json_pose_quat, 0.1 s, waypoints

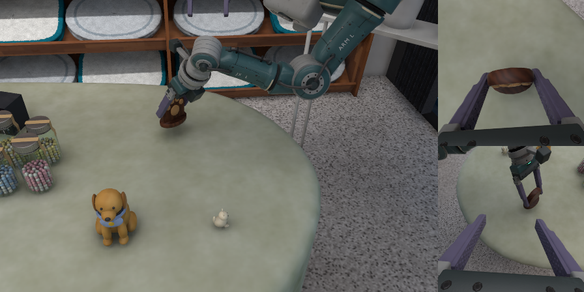R 336 -52 1067, 9 66 -74, 98 -19 -4, 80. L 442 95 879, 33 -44 -84, -80 -60 0, 66. Camera 448 926 1430, -12 -77 -63, -99 13 2
{"right": {"position": [0.336, -0.052, 1.067], "rotation": [0.244, -0.724, -0.588, -0.264], "gripper": 0.080}, "left": {"position": [0.442, 0.095, 0.879], "rotation": [0.128, 0.858, -0.427, 0.255], "gripper": 0.066}}

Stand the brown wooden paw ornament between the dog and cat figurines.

{"left": {"position": [0.448, 0.134, 0.889], "rotation": [0.112, 0.883, -0.372, 0.263], "gripper": 0.056}}
